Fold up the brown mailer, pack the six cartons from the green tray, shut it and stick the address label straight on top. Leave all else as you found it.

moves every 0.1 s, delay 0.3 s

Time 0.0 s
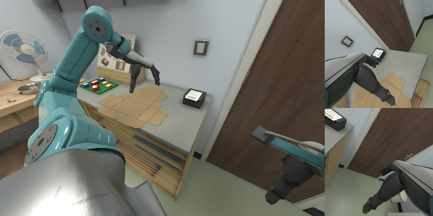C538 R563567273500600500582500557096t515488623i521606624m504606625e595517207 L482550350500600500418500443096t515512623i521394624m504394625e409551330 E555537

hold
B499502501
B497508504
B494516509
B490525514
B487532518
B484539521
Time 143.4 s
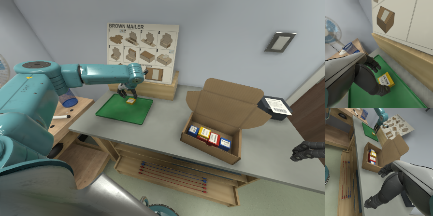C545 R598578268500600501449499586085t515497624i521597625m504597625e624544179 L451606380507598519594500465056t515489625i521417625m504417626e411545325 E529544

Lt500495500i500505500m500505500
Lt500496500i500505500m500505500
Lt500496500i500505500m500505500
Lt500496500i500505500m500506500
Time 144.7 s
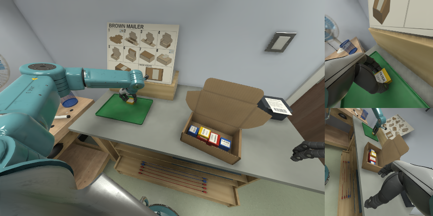C545 R598578268500600501449499586085t515497624i521597625m504597625e624544179 L451611380507598519594500465040t515481624i521426625m504426625e412546325 E529544

L502464498500502500500
L513457490500510500500
L526462481500519500500
L537469473500528500500e496487497
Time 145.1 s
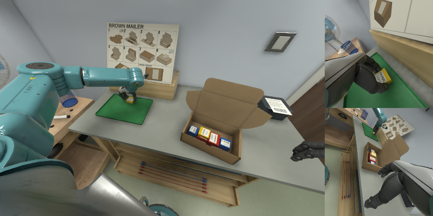C545 R598578268500600501449499586085t515497624i521597625m504597625e624544179 L451606380507598519594500465040t515481624i521427625m504426625e411545325 E529544

L544476468500533500500e497489498
L547485465499536500500e502491500
L548492465499536500500
L549497465500537500500
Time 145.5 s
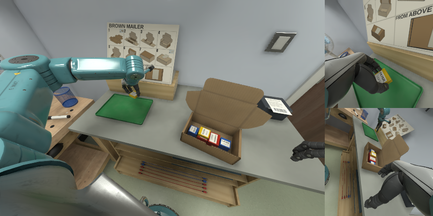C545 R598578268500600501449499586085t515497624i521597625m504597625e624544179 L466590369514598516574501433040t515481624i521427625m504426625e408538323 E529544

L549500464500537500500
L549501464499537500500
L550501465499537499500e514498507
L550500465499537499500e518494507
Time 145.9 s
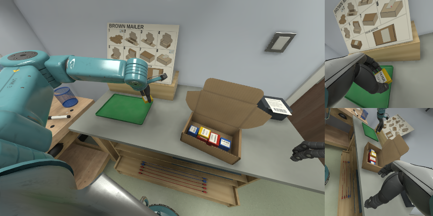C545 R598578268500600501449499586085t515497624i521597625m504597625e624544179 L486588354519598507530501405040t515481624i521427625m504426625e411537325 E529544

L551500465499536499500
L554500466499534499500
L556502467499530500500
L558501468500519500500e552497513
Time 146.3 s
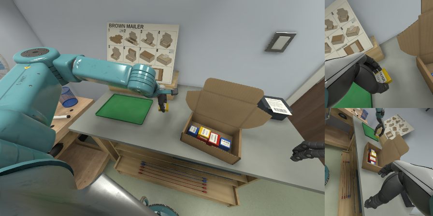C545 R598578268500600501449499586085t515497624i521597625m504597625e624545179 L504588340520598497484501401040t515481624i521427625m504426625e416537327 E529544

L559502468e565497510
L559505468500501499500t500484497e570499504
L557508469e567503498
L554510472e564506492
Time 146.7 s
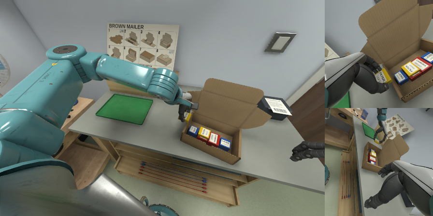C545 R598578268500600501449500586085t515497624i521597625m504597625e624544179 L530588324517598491451500413040t515481624i521427625m504426625e441535332 E529544

L549510476e555507489
L530506486e532504492
L510501495500500499500
L500499500
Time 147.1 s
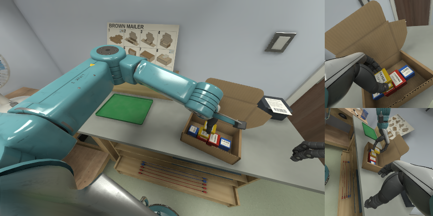C545 R598578268500600501449500586085t515497624i521597625m504597625e624544179 L550591313517598490451500413040t515481624i521427625m504426625e462536331 E529544

hold
hold
L502514501
L504527502
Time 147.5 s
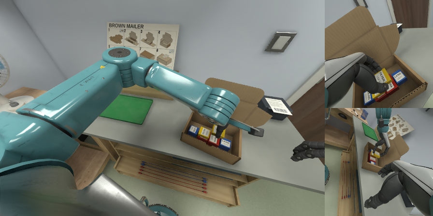C545 R598577268500600501449499586085t515497624i521597625m504597625e624544179 L555592311518598490451500413040t515481624i521427625m504426625e470537329 E529544

L503530501
L501522500t500488498i500508499m501505499
L500512499t500496500i500503500m500502500
Lt500501500i500499500m500499500
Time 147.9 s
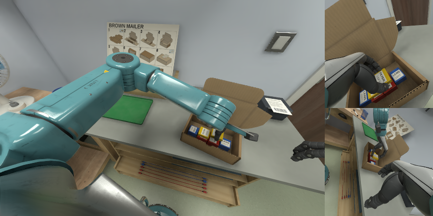C545 R598577268500600501449499586085t515497624i521597625m504597625e624544179 L556599311518598490451500413040t515481624i521427625m504426625e471540328 E529544

Lt500501500i500499500
Lt500501500i500498500m500498500
Lt500502500i500498500m500497500
Lt500504500i500496500m500496500
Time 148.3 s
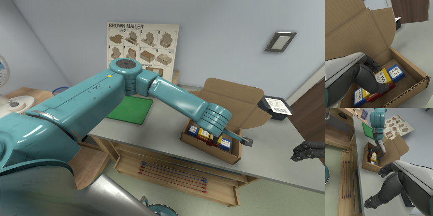C545 R598577268500600501449499586085t515497624i521597625m504597625e624544179 L557603311518598490451500413043t515484625i521425625m504425626e472544328 E529544

Lt500503500m500496500
Lt500501500
hold
Li500499500
